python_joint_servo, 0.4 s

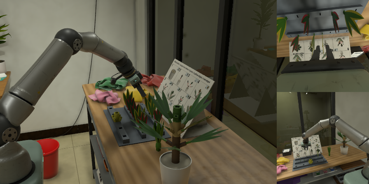R joints -35 47 8 72 -38 43 64, 641 407 149, 50 0 -87, 0 100 0, 20. Torso joints 505. Base. Camera 230 -918 703, 26 89 -37, 96 -29 -2
arm.servo_j([-0.612, 0.827, 0.142, 1.258, -0.655, 0.750, 1.110])
arm.gripper.move(0.020)
torso.move(0.505)
base.move(0.000, 0.000, 0.000)

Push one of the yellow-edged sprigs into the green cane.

arm.servo_j([-0.606, 0.874, 0.136, 1.224, -0.658, 0.732, 1.104])
